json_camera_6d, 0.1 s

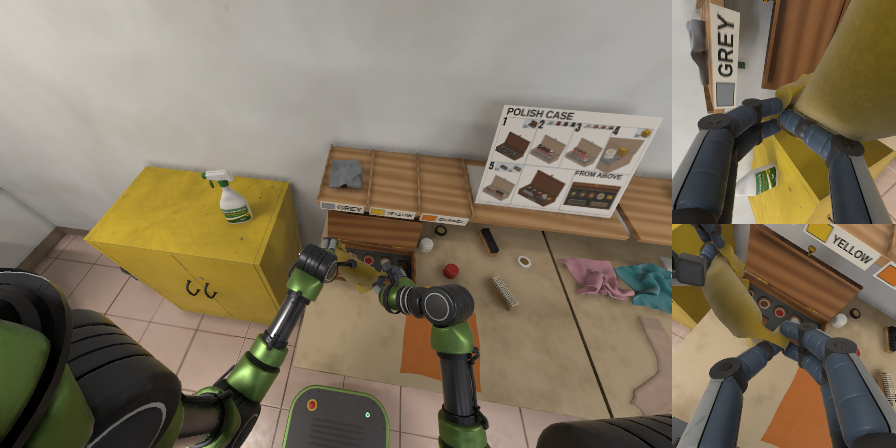R 138 140 729, -5 -20 98, 89 -46 -5, 0, tips 0 -5 146, 12 5 147, -12 4 148. L -11 73 851, 13 -37 92, 5 93 37, 0, tips 0 5 143, 12 -10 145, -12 -9 145. Base. Camera 1811, 0 -60 -80
{"right": {"position": [0.138, 0.140, 0.729], "rotation": [-0.458, -0.865, -0.203, 0.887, -0.459, -0.048], "gripper": 0.000, "thumb": [0.000, -0.005, 0.146], "index": [0.012, 0.005, 0.147], "middle": [-0.012, 0.004, 0.148]}, "left": {"position": [-0.011, 0.073, 0.851], "rotation": [0.990, 0.005, -0.140, 0.048, 0.928, 0.371], "gripper": 0.000, "thumb": [0.000, 0.005, 0.143], "index": [0.012, -0.010, 0.145], "middle": [-0.012, -0.009, 0.145]}, "base": [0.000, 0.000, 0.000]}

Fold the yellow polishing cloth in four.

{"right": {"position": [0.147, 0.129, 0.705], "rotation": [-0.506, -0.843, -0.183, 0.862, -0.499, -0.084], "gripper": 0.000, "thumb": [0.000, 0.006, 0.141], "index": [0.012, -0.004, 0.144], "middle": [-0.012, -0.006, 0.144]}, "left": {"position": [-0.008, 0.078, 0.862], "rotation": [0.990, -0.008, -0.141, 0.058, 0.932, 0.357], "gripper": 0.000, "thumb": [0.000, 0.003, 0.142], "index": [0.012, -0.009, 0.144], "middle": [-0.012, -0.008, 0.144]}, "base": [0.000, 0.000, 0.000]}
